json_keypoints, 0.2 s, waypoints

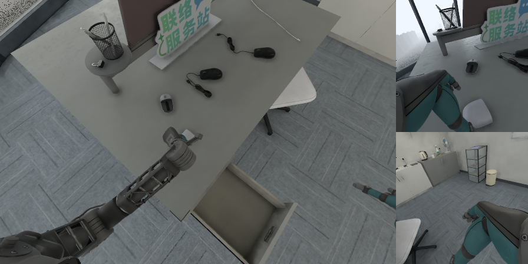R 397 -458 1005, 60 26 -76, 14 -97 -22, 96, tips 15 -12 123, 21 106 124, 4 106 125, -13 107 122. L 460 167 817, 35 -15 -93, -41 -91 0, 61, tips 15 5 124, 15 -99 125, 6 -44 74, -10 -40 66. Base. Head 16 67. Camera 216 17 1512, 38 11 -92, 28 -96 0
{"right": {"points": [325.5, -489.2, 1095.7, 389.1, -401.9, 1017.6, 405.4, -513.8, 991.9], "thumb": [15.0, -11.9, 123.1], "index": [21.1, 105.6, 124.2], "middle": [3.9, 106.2, 125.3], "ring": [-12.5, 106.7, 121.6]}, "left": {"points": [418.6, 185.6, 927.8, 443.6, 130.4, 816.6, 476.5, 204.5, 816.8], "thumb": [15.2, 5.0, 124.3], "index": [14.7, -98.6, 125.3], "middle": [6.1, -43.6, 74.2], "ring": [-9.7, -40.3, 66.2]}, "base": [0.0, 0.0, 0.000], "head": [0.287, 1.164]}

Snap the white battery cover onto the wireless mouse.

{"right": {"points": [325.5, -489.1, 1095.2, 389.1, -401.8, 1017.2, 405.3, -513.7, 991.4]}, "left": {"points": [423.1, 184.9, 920.8, 448.8, 131.4, 809.6, 480.2, 201.9, 809.8], "thumb": [15.2, 0.0, 125.3], "index": [15.7, -94.5, 126.3], "middle": [5.9, -43.6, 74.8], "ring": [-9.7, -39.6, 66.2]}}
